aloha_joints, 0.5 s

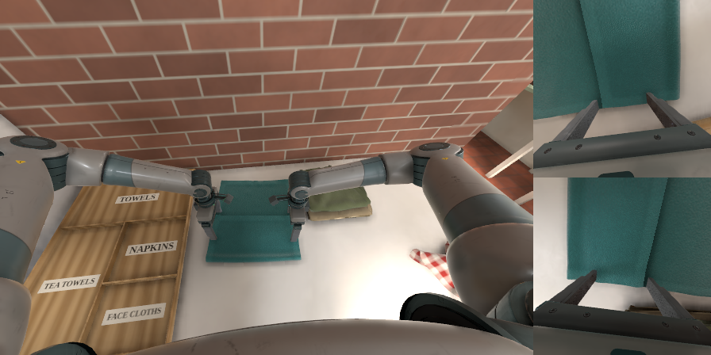R joints 68 35 -105 111 63 -71 -2, 468 -152 835, -3 1 -100, 100 -9 -3, 117. L joints 80 30 -122 105 72 -58 -15, 507 158 835, -3 1 -100, -99 12 3, 112. Torso joints 849. Base. Head -7 51. Camera 132 -9 1569, 63 -7 -78, -11 -99 0
[1.404, 0.526, -2.122, 1.833, 1.249, -1.021, -0.256, 0.87, 1.179, 0.619, -1.841, 1.944, 1.097, -1.247, -0.036, 0.91, 0.849, 0.000, 0.000, 0.000, -0.114, 0.884]

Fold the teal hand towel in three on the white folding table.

[1.369, 0.513, -2.125, 1.799, 1.230, -1.004, -0.263, 0.87, 1.147, 0.612, -1.849, 1.905, 1.075, -1.221, -0.052, 0.91, 0.849, 0.000, 0.000, 0.000, -0.114, 0.884]
